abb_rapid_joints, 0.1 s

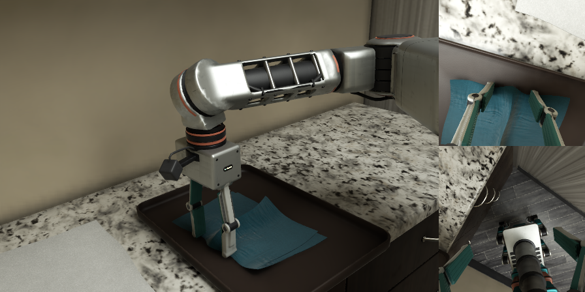R joints 124 7 -98 95 -89 102 -128, 418 28 1159, 0 0 -100, 0 -100 0, 144. L joints 86 4 92 116 59 110 -16, 268 648 943, 0 0 -100, 66 75 0, 69. Torso joints 320. Camera -339 528 1376, 91 15 -39, 14 -99 -5
T_ROB_R: MoveAbsJ [123.9,7.1,-97.7,95.1,-88.6,102.1,-127.7], vmax, fine, tool0;
T_ROB_R: g_MoveTo 143.9;
T_ROB_L: MoveAbsJ [85.9,3.6,92.4,116.4,59.3,109.5,-16.4], vmax, fine, tool0;
T_ROB_L: g_MoveTo 69.2;
Set_torso [319.9];

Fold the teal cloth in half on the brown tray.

T_ROB_R: MoveAbsJ [123.9,6.9,-97.8,94.8,-88.6,102.2,-127.8], vmax, fine, tool0;
T_ROB_L: MoveAbsJ [85.5,3.6,92.6,116.3,59.8,109.4,-16.3], vmax, fine, tool0;
T_ROB_L: g_MoveTo 61.3;
